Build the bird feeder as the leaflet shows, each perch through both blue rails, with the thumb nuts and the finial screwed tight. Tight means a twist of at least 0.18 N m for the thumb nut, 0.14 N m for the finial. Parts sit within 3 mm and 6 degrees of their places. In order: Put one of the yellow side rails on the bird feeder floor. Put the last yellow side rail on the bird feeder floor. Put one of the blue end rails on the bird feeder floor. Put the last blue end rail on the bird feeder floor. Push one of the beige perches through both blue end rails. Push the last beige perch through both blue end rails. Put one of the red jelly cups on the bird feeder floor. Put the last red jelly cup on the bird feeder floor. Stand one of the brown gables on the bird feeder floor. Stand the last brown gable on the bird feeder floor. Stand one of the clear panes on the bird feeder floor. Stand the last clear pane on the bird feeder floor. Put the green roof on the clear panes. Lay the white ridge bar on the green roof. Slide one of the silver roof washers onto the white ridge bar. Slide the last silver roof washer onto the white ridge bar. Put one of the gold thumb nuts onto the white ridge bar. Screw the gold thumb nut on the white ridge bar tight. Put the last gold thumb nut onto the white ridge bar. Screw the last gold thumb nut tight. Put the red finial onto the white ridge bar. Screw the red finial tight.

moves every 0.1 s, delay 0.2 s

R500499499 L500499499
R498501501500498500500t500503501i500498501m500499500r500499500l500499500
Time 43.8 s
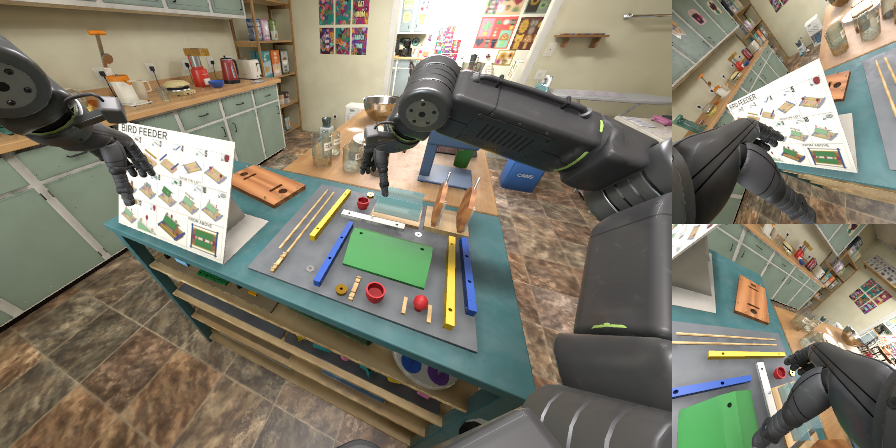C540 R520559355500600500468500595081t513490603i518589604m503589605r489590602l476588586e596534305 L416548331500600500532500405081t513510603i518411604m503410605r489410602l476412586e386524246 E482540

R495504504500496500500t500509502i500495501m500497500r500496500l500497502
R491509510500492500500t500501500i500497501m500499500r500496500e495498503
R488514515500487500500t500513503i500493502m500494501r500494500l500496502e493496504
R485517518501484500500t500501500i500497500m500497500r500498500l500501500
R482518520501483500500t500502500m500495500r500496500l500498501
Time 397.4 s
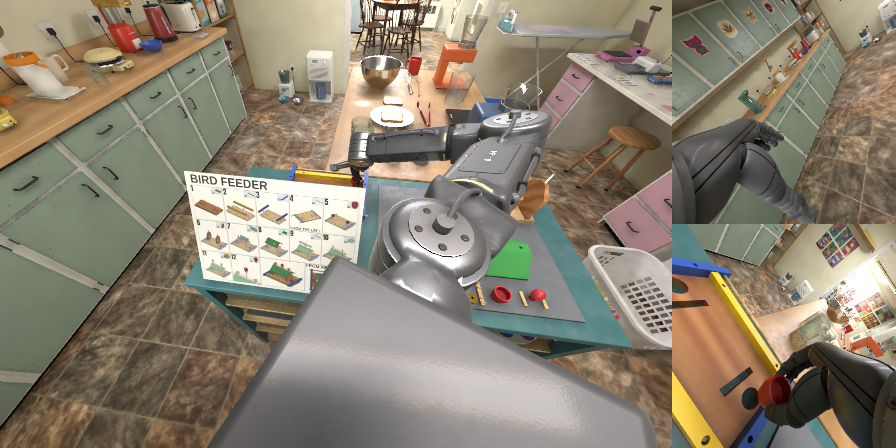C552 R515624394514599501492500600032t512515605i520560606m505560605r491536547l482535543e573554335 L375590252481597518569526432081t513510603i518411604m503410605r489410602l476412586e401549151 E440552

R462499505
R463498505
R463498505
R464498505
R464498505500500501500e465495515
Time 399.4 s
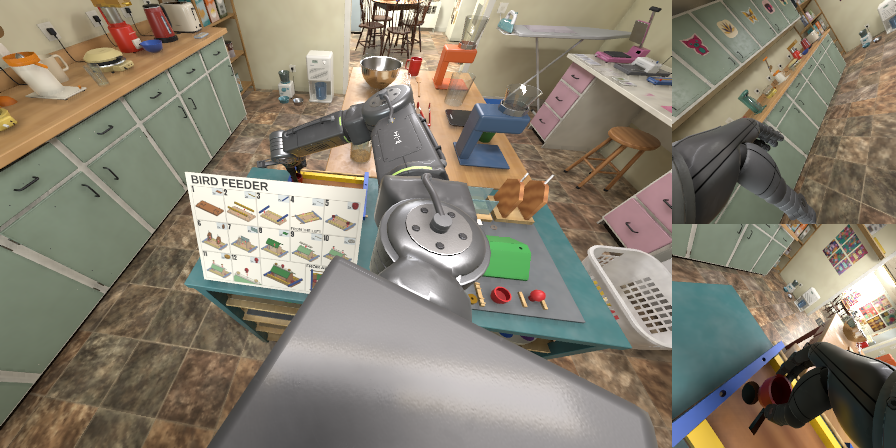C552 R464630402512599500492501600032t512515605i520560606m505560605r491536547l482535543e526553354 L375590251481597518569526432081t513510603i518411604m503410605r489410602l476412586e401550151 E440552

R498502500
hold
hold
hold
hold
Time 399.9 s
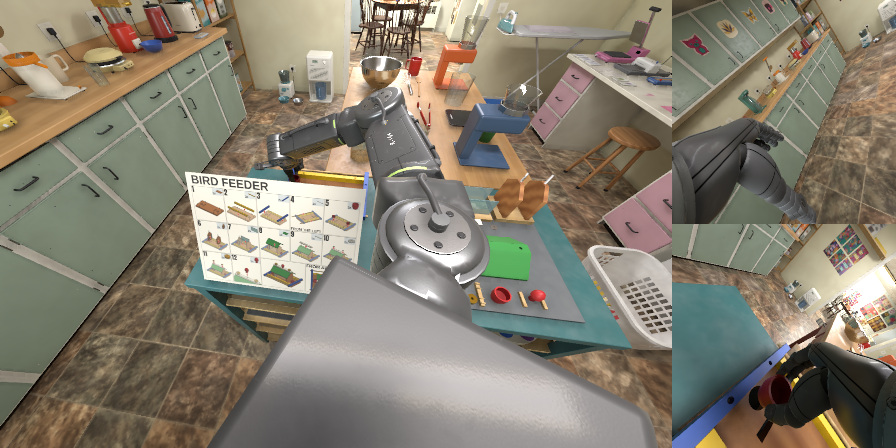C552 R462632403512599500492501600032t512515605i520560606m505560605r491536547l482535543e523554354 L375590251481597518569526432081t513510603i518411604m503410605r489410602l476412586e401550151 E440552

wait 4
R501500499
R501501499
R501503499
R501505499
R501506499
R501506499
R501506499
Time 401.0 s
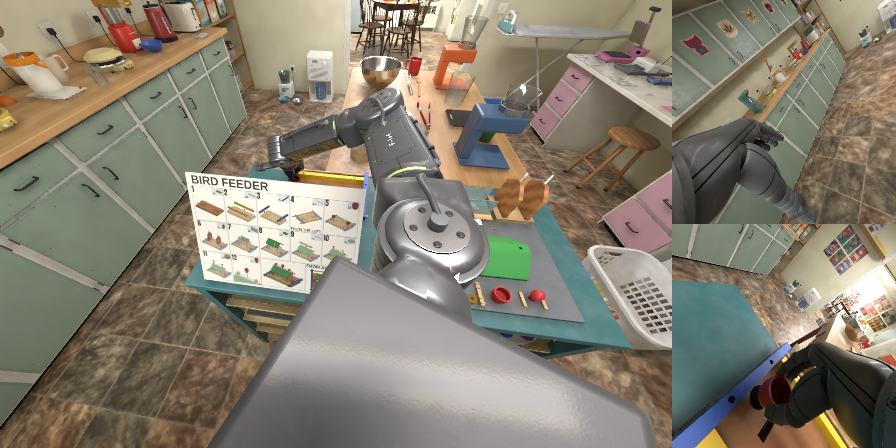C552 R462633403512599500492501600032t512515605i520560606m505560605r491536547l482535543e523555354 L375590251481597518569526432081t513510603i518411604m503410605r489410602l476412586e401550151 E440552

R501506499
R500505499
R500504500
hold
hold
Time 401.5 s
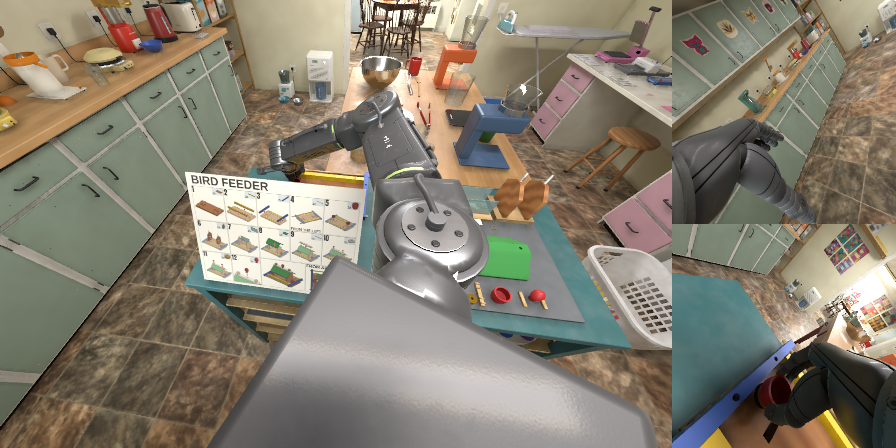C552 R463636403512599500492501600032t512515605i520560606m505560605r491536547l482535543e522556354 L375590251481597518569526432081t513510603i518411604m503410605r489410602l476412586e401550151 E440552

hold
hold
Rt503519495m499492498
hold
hold
hold
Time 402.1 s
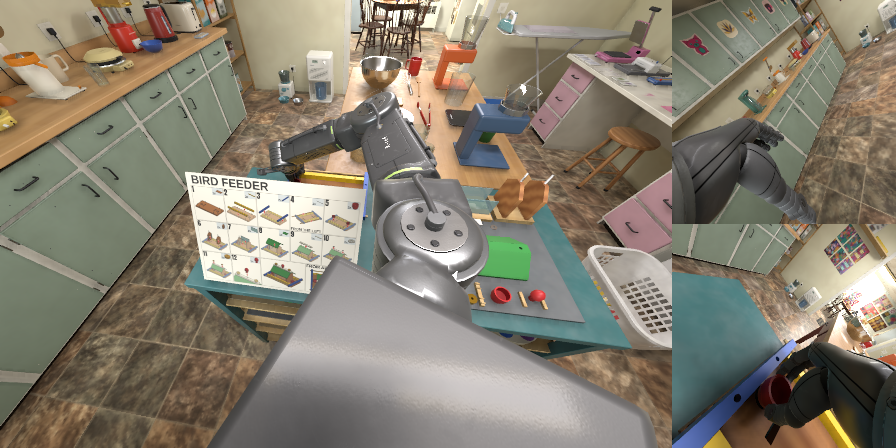C552 R462637403512599500492501600032t513516604i520560606m505560605r491536547l482535543e522556354 L375590251481597518569526432081t513510603i518411604m503410605r489410602l476412586e401550151 E440552

hold
R501500498
Rt500518496i499489497
R501501498
R501502498
R501502498
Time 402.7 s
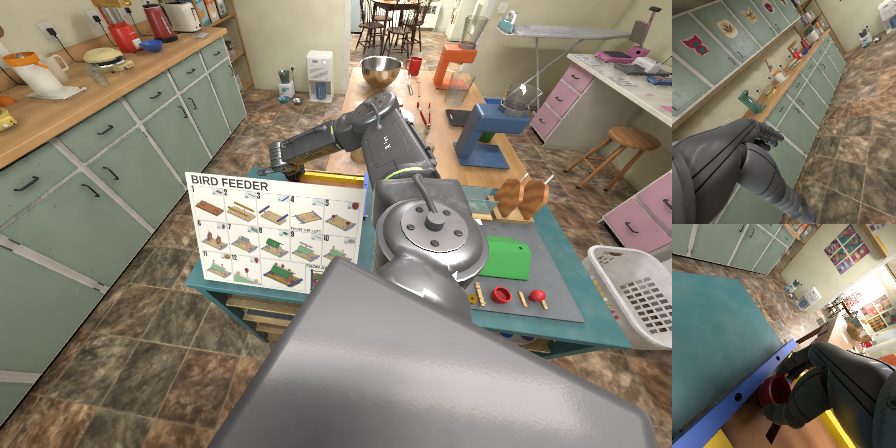C552 R463637403512599500492501600032t513516604i520561606m504560605r491536547l482535543e522557354 L375590251481597518569526432081t513510603i518411604m503410605r489410602l476412586e401550151 E440552

R501502499
R501502499
R501502499e495499500
R501503499
R501503499
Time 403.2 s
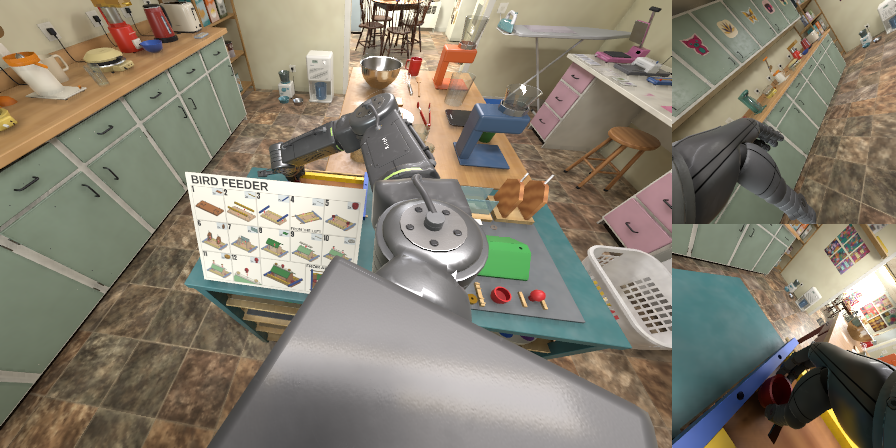C552 R463638403512599500492501600032t512516604i520560605m504560605r491536547l482535543e521557354 L375590251481597518569526432081t513510603i518411604m503410605r489410602l476412586e401550151 E440552

R501504499
R501505499
R501506499
R501507498
R501507499
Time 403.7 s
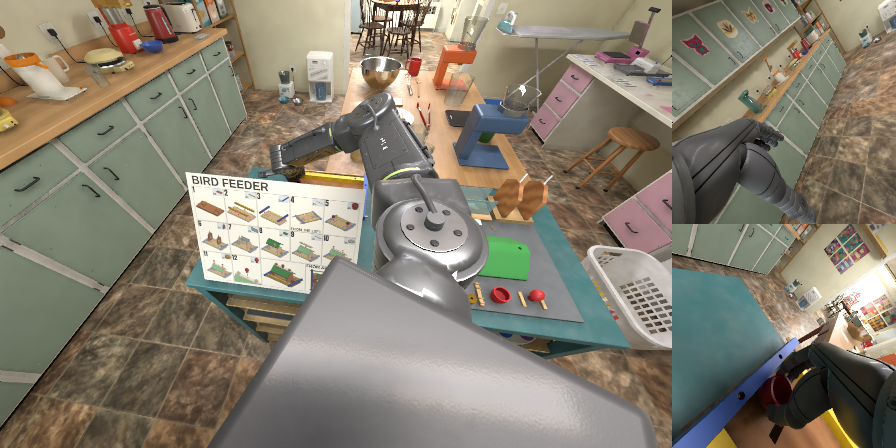C552 R463639403512599500492501600032t511516604i520561605m504561605r491536547l482535543e521557354 L375591252481597518569526432081t513510603i518411604m503410605r489410602l476412586e401550152 E440552

R502507499
R502507499t505516497m501490497
hold
hold
hold
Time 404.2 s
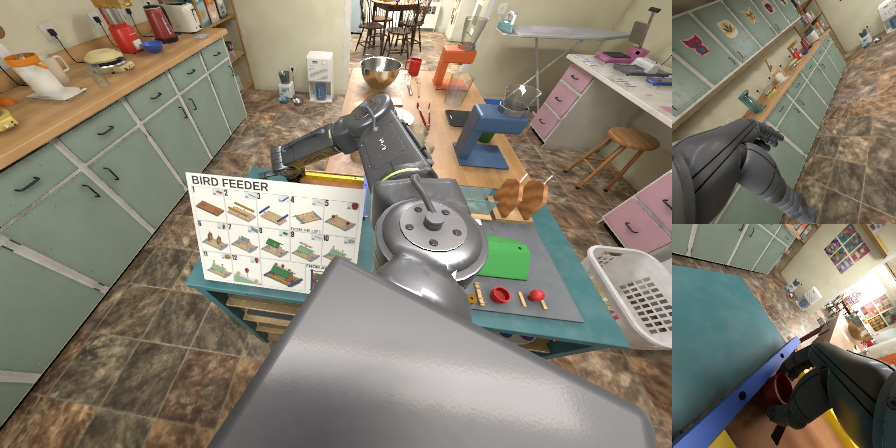C552 R463640404512599500492501600032t511517604i520561605m505562605r491536547l482535543e520558354 L375591252481597518569526432081t513510603i518411604m503410605r489410602l476412586e401550152 E440552

hold
hold
Rt503517497
hold
hold
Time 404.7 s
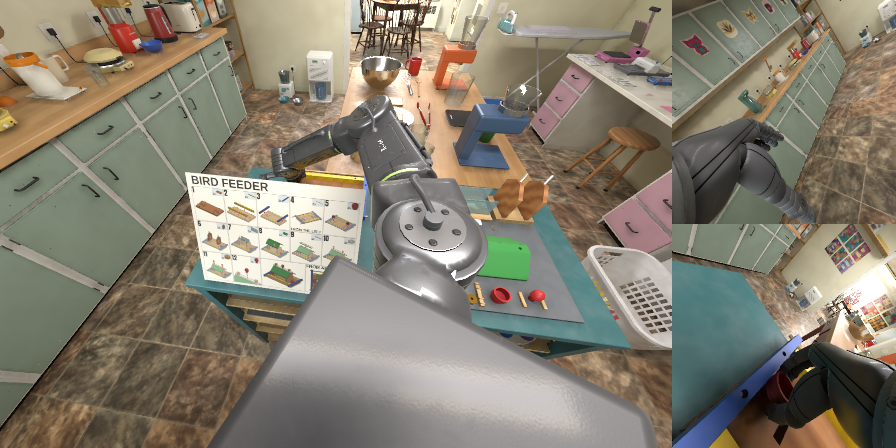C552 R463641403512599500492501600031t512517604i520560605m505560605r491536547l482535543e520558353 L375591251481597518569526432081t513510603i518411604m503410605r489410602l476412586e401550151 E440552

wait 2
R500500498501500500500
R500500498502500499500
R500499498503500499500
R500499498504501499500
R500499499505500500500
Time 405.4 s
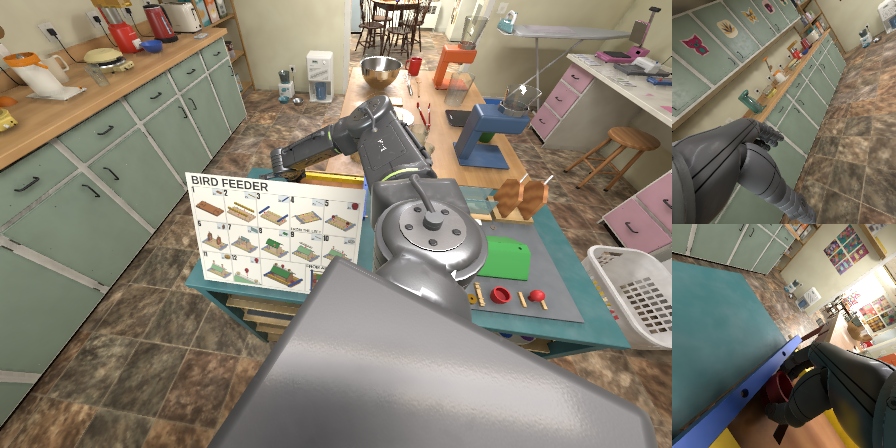C552 R463641403512599501492500600031t513517604i520560605m505560605r491536547l482535543e520558353 L375591251481597518569526432081t513510603i518411604m503410605r489410602l476412586e401550151 E440552

R500499499505500500500
R500500499505500499500
R500500498505500499500
R500500499505500499500
R500501499505500500500
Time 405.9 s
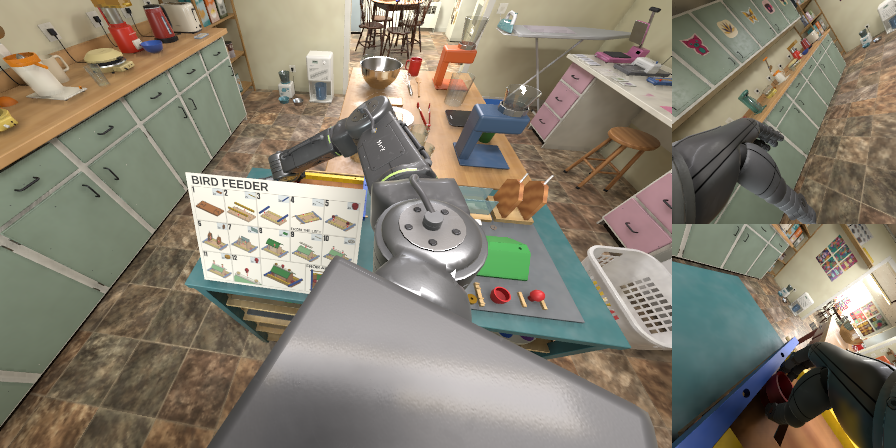C552 R463641403513599508492493599031t513517604i520560605m505560605r491536547l482535543e520558354 L375591251481597518569526432081t513510603i518411604m503410605r489410602l476412586e401550151 E440552

R500501499505500500500
R500500499505500499500
R501500500506500499500
R501500500506500499500
R501501500505500499500
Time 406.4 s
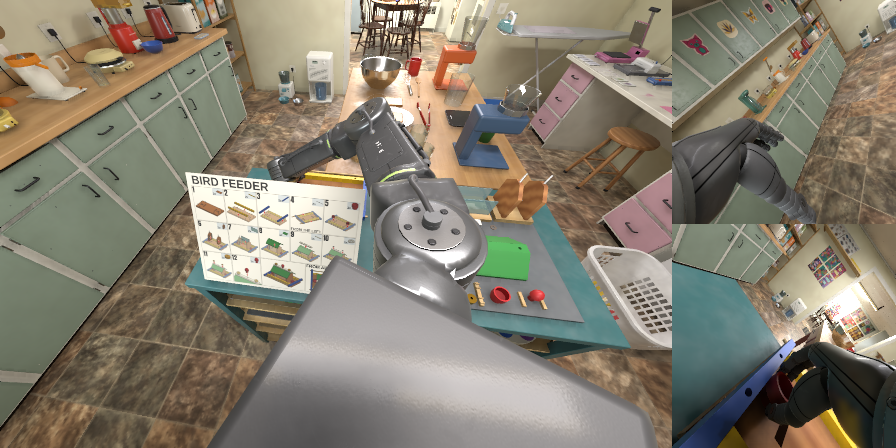C552 R463641403514598515492486599031t512517604i520560605m505560605r491536547l482535543e519559354 L375591252481597518569526432081t513510603i518411604m503410605r489410602l476412586e401550152 E440552

R501501499505500499500
R501501499504500500500
R500501500503500500500
R500501500502500500500
Rt504518496
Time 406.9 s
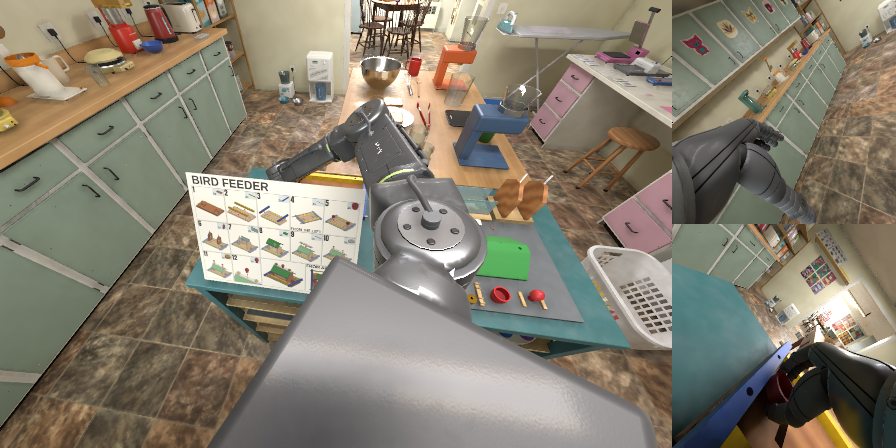C552 R463641403515596523491479597031t512517604i520560605m505560605r491536547l482535543e519560354 L375591252481597518569526432081t513510603i518411604m503410605r489410602l476412586e401550152 E440552

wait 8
R501502501
hold
R501502501
R502502502
hold
R502502502
